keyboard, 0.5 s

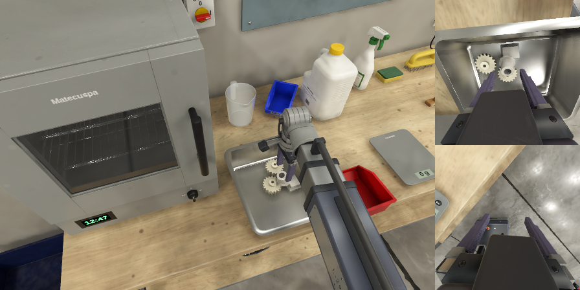R 890 760 411, 0 100 0, 84 0 -55, 80. L 173 760 494, 0 100 0, 29 0 -96, 55. Camera 856, -4 78 62, 100 6 0

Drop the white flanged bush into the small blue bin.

R> f16 w1 L> a1 f16
